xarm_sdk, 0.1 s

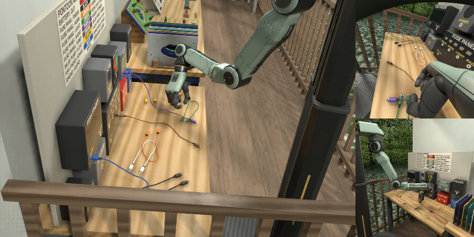R 465 -173 82, -31 3 -95, 37 93 -9, 11, tips 22 35 129, 23 78 131, 8 53 90, -13 48 80. Base. Camera 130 1264 964, 20 -82 -54, -96 -28 6
arm.set_servo_cartesian([464.8, -172.5, 82.3, -174.6, -17.2, 156.8])
arm.set_gripper_position(82)
arm.move_thumb(22.4, 35.0, 128.5)
arm.move_index(23.4, 77.7, 130.5)
arm.move_middle(8.3, 52.6, 89.7)
arm.move_ring(-13.3, 48.2, 79.7)
base.move(0.0, 0.0, 0.0)

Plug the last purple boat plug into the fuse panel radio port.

arm.set_servo_cartesian([459.9, -169.2, 63.0, -170.9, -14.1, 169.4])
arm.set_gripper_position(80)
arm.move_thumb(22.2, 34.6, 128.6)
arm.move_index(23.3, 77.5, 130.2)
arm.move_middle(8.3, 52.6, 89.8)
arm.move_ring(-13.3, 48.1, 79.7)
